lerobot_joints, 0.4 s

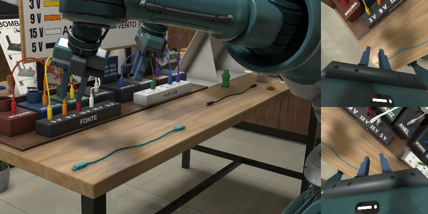R joints 109 10 -109 95 -92 65 34, 491 35 150, 34 10 -93, 75 -62 21, 30. L joints 113 68 -116 118 -101 65 2, 471 289 141, 39 -6 -92, -72 -64 -26, 25. Torso joints 354. Base. Camera -237 927 385, 56 -78 -27, -81 -59 3
{"right_j1.pos": 109.0, "right_j2.pos": 10.3, "right_j3.pos": -109.2, "right_j4.pos": 94.7, "right_j5.pos": -92.2, "right_j6.pos": 65.0, "right_j7.pos": 33.7, "right_grip.pos": 27, "left_j1.pos": 113.0, "left_j2.pos": 67.8, "left_j3.pos": -116.1, "left_j4.pos": 118.1, "left_j5.pos": -100.7, "left_j6.pos": 64.5, "left_j7.pos": 2.2, "left_grip.pos": 22, "t1.pos": 353.8, "forward.pos": 0.0, "left.pos": 0.0, "turn_left.pos": 0.0}

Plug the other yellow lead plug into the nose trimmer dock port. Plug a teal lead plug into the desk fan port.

{"right_j1.pos": 109.0, "right_j2.pos": 7.6, "right_j3.pos": -109.4, "right_j4.pos": 95.8, "right_j5.pos": -84.4, "right_j6.pos": 74.0, "right_j7.pos": 23.6, "right_grip.pos": 27, "left_j1.pos": 114.2, "left_j2.pos": 65.5, "left_j3.pos": -117.8, "left_j4.pos": 118.6, "left_j5.pos": -98.2, "left_j6.pos": 75.1, "left_j7.pos": -9.6, "left_grip.pos": 22, "t1.pos": 353.8, "forward.pos": 0.0, "left.pos": 0.0, "turn_left.pos": 0.0}
